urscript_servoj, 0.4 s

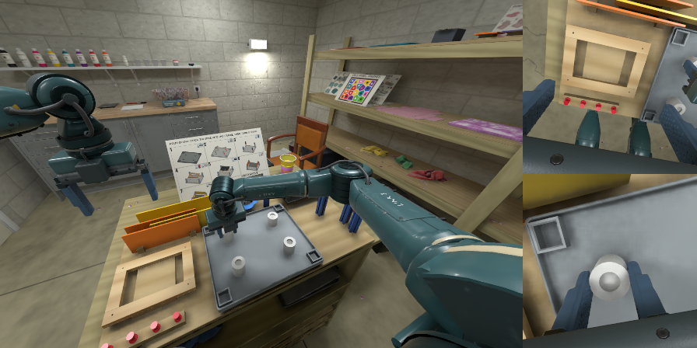R joints 78 26 -93 92 -112 78 68, 510 -81 58, 21 0 -98, 2 -100 1, 37. L joints 108 31 -93 88 -74 97 -123, 489 130 283, 0 0 -100, 0 -100 0, 110. Torso joints 407. Base. Head -23 33. Camera 111 -35 535, 77 -33 -54, -39 -92 0
servoj([1.3676, 0.4510, -1.6161, 1.6028, -1.9584, 1.3663, 1.1840]) # right
rq_move(170) # right
servoj([1.8913, 0.5362, -1.6202, 1.5287, -1.2996, 1.6961, -2.1387]) # left
rq_move(0) # left
set_torso([0.407])
set_base([0.000, 0.000, 0.0000])
set_head([-0.4004, 0.5732])

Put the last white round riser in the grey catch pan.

rq_move(127) # right
